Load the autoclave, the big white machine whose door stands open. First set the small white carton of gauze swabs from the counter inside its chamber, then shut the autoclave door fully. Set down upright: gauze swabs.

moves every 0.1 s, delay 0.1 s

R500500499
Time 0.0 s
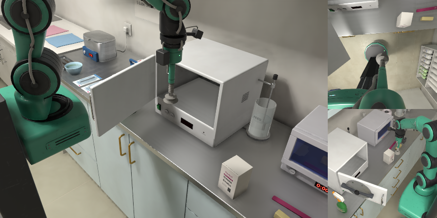C534 R507609425500600500568500427040e439502410

R502504498501498497500
R506511496501496493500
R508517494502494489500
R510522493502491486500
R512524493501490484500
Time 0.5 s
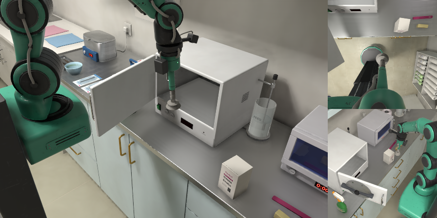C534 R510615424512599503573493432040e438502409

R512525494500491483500
R512525494500491483500
R513524494499491482500
R513524493498492482500
R513524494497492483500e520511501
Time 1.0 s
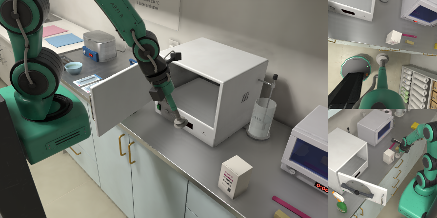C534 R516628420541591506578468446040e440503409

R513523494497491483500
R513523494497491483500
R514522495497492482500
R515523495497491482500
R515522495498491483500
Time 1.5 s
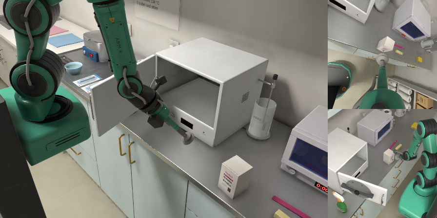C534 R523641418566575510571442461040e456512409

R515522495498491483500
R515522496498490483500
R516521496497490483500
R516521495497490483500
R515522495498490484500
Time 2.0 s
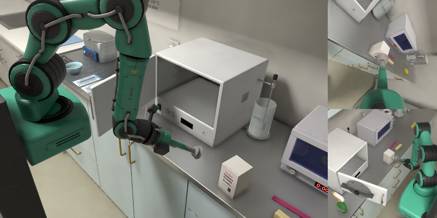C534 R532654415582553521556421477040e480536402

R515522495498490484500
R515521495498489484500
R514522495498489484500
R514522494498490484500
R514522494497490484500
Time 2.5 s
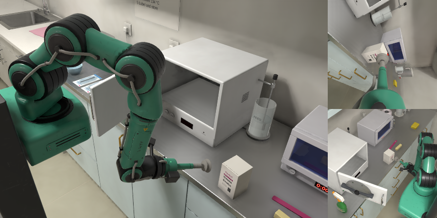C534 R540666412589528536534406490040e488565386

R514521494497489485500
R513520493498489485500
R512520492498489486500
R510518493498490488500
R508514494498492490500e482534498
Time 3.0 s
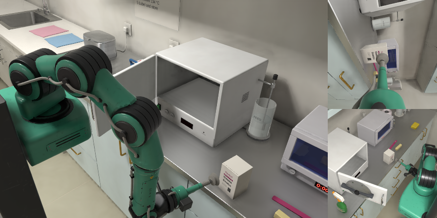C534 R547678408584505554507400498040e486592375

R504508497498496494500e483521503
R501502499499499498500e493507502
Re500500500
hold
hold
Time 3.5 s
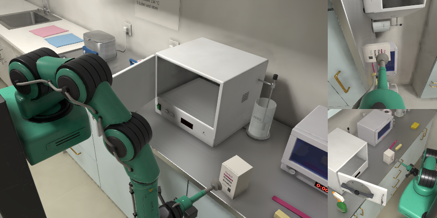C534 R549681407581500559500400500040e481603374

hold
R507501505500500500460
R515502511
R519502514
R520502513
R516501511
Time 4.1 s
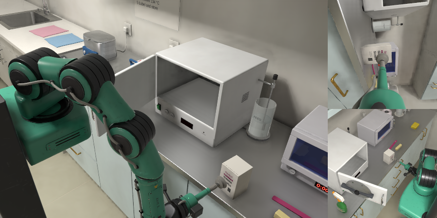C534 R554681411581500559500400499000e483604378

R511500508
R508500506
R506500505
R506500504499501500500
R506502505
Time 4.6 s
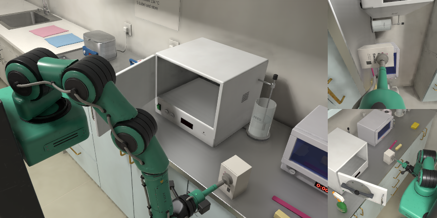C534 R559681414581499558500400499000e485606383

hold
hold
hold
hold
hold
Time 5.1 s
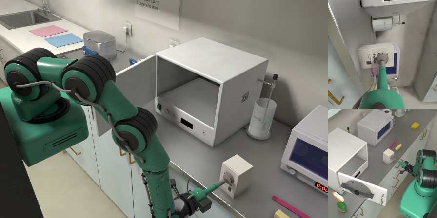C534 R561682415581500558500400500000e486605384

R501501500
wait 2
R501493501
R499483502
R496474507500499500500
R492472513
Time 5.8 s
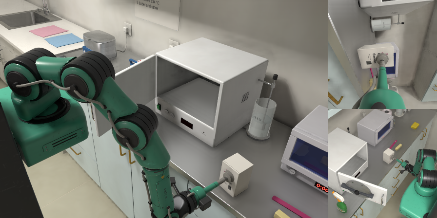C534 R560678415582500558500400500000e486601384

R489475517501498499500
R489481518
R494490512
R499496505
hold
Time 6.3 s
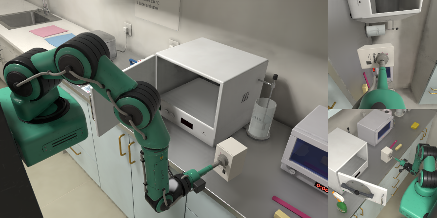C534 R555667423581500559500400500000e488589387

hold
hold
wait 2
R502501501
hold
R502500501
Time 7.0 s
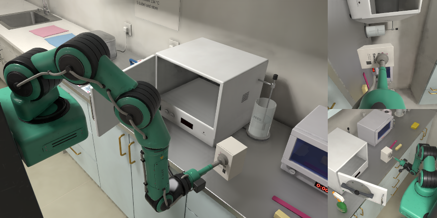C534 R555667423580500559500400500000e488589387

hold
R501500501
R496496507500499500500
R488489519
R481484530500498500500
R476482537500497500500
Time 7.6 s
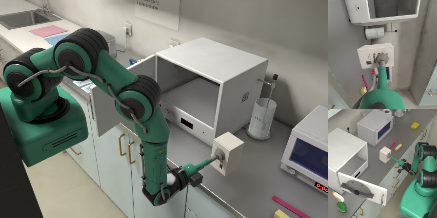C534 R551664428580500560500400500000e488586390

R474480540500497499500
R474481540500497499500
R474483540501497500500
R475485541501497500500
R477487543500496499500
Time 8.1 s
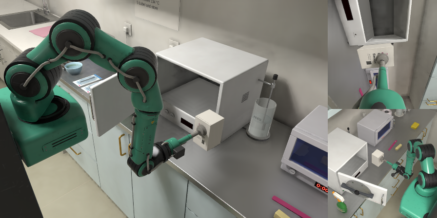C534 R537654449577501563501400500000e487575405

R478490545500496499500
R485493546501496500500e493493540
R494495548500497500500
R506497549500497500500
R516500547500497500500
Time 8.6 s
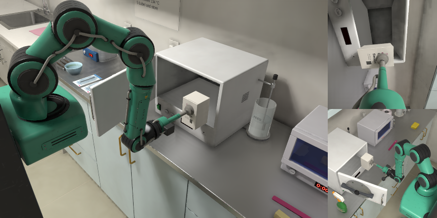C534 R529649475573500568500400500000e483570428

R524500546500496500500
R527502544500497500500
R527503542500498500500
R526506540499498501500
R521509532499498501500
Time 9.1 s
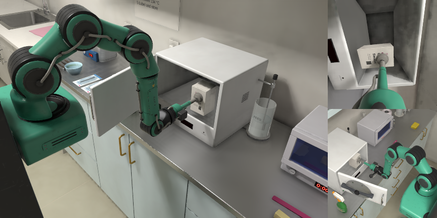C534 R541650499570499572499400499000e481573441

R515512522
R509514512
R504513505
R502509502
hold
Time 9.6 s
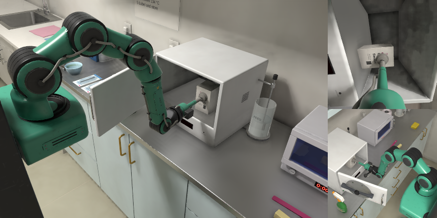C534 R547655508569499573500400499000e481580445

R501506500
hold
hold
R500506500499500500530
hold
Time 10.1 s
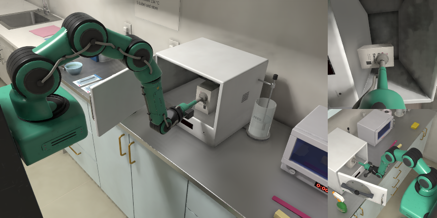C534 R547655508568499573500400499000e481581445

hold
hold
hold
hold
hold
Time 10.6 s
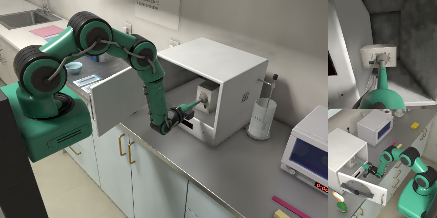C534 R547657508568501573501400500040e481580445

R499499498
hold
hold
hold
R500497498
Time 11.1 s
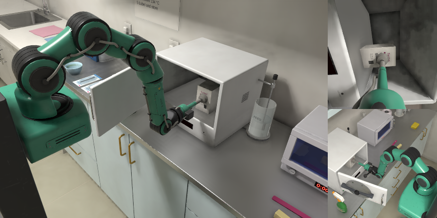C534 R547657508568500573500400500040e481580445

hold
hold
hold
hold
R489497489
R478492479499501501500
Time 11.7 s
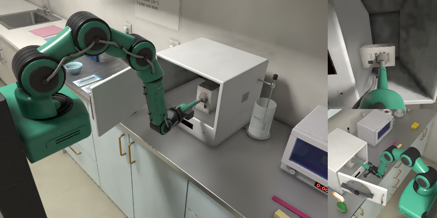C534 R547656508568500573500400500040e481580445

R469483475496504503500
R465473477494506505500
R464466484493508508500
R466461490492510510500
R466460493491511510500
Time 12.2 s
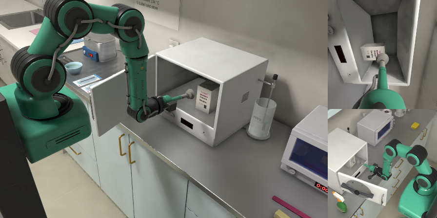C534 R529644497575515565511401509040e473559445

R464461493492512510500
R462463493493512510500
R461464494494513510500
R459467496495514509500
R457470497496515508500
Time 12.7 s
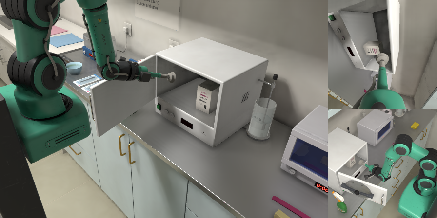C534 R508624494582536544532407517040e445525444

R456473499497515507500
R455476501498515506500
R453479502498517505500
R451483501499518505500
R448487501500518504500
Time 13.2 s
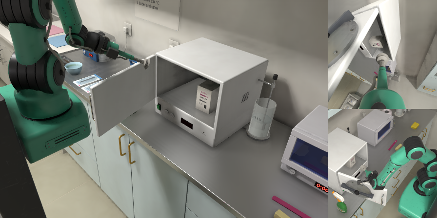C534 R483610495586547518546412510040e425512438

R447491501500518503500
R448499498499518502500
R450508495499519502500
R454520492500519501500
R460529488500518500500
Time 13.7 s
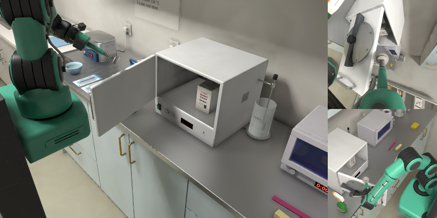C534 R455610494585551489550414494040e413515447

R468537484500517500500
R477539481500515500500
R492533479500511500500
R505523480500506500500
R508511487501503501500
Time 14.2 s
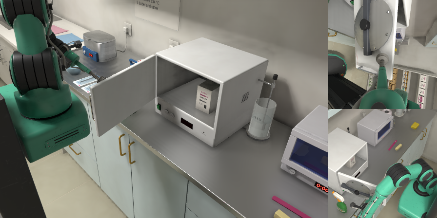C534 R443628485581549467546413482040e404530461

hold
R501500499
hold
hold
hold
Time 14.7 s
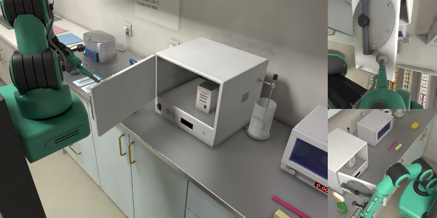C534 R444630483580550467546414480040e405531462

R510499493500498500500
R520499486500496500500
R531499480500492500500
R538500476500489500500
R544500476500486500500
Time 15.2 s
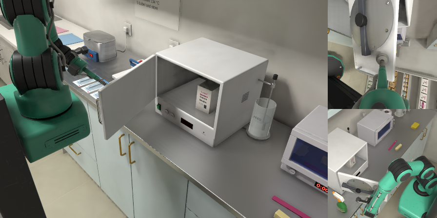C534 R454630477582550474548413485040e408527458

R547499479500485500500
R549499483500484500500
R550500487500483500500
R551500490500482500500
R551500494500482500500
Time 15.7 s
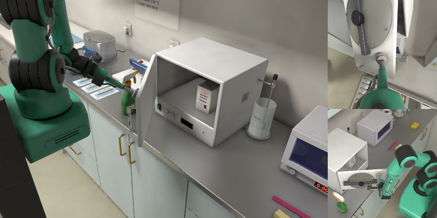C534 R481630467586550498550414499040e421520448

R550500499501483500500
R549500503501483500500e537501475
R550500507501482500500
R550499510501482499500
R548498514501482499500
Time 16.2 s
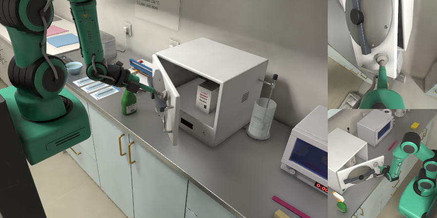C534 R508631468582551526548414515040e440519436

R544499516500483500500
R538498516500485500500
R532499515501487499500
R527499515501489499500
R525499515500490500500
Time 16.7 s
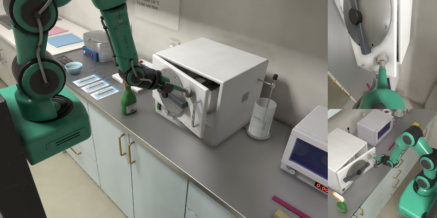C534 R528631476572550548542413527040e455521428

R522499513500491500500
R518499511500493500500
R514500510500494500500
R512499509500495500500
R507499505500497500500
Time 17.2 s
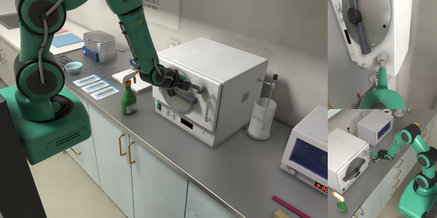C534 R538631483565550557537414534040e463525427

hold
hold
R502498501
R501498500
R494496493501500500500
R485493485
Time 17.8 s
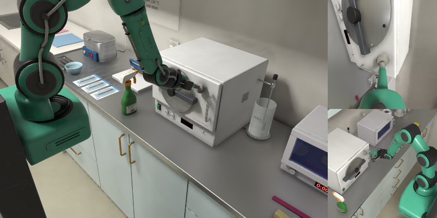C534 R539631484564550558537414534040e464525427

R476493477
R472493473
R475493476
R481495482
R490498490
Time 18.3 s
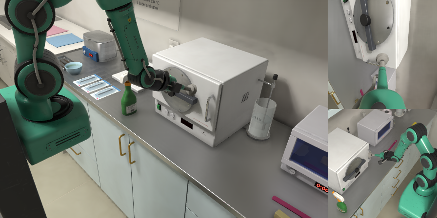C534 R528627473564550559537413534040e457519421

R497499496
hold
hold
hold
hold
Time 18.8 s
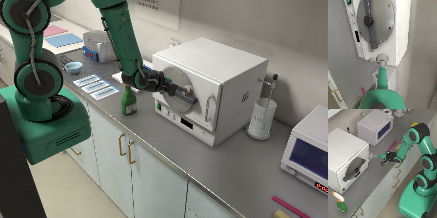C534 R525627470564550559537413534040e455518419

hold
R500500498
hold
hold
hold
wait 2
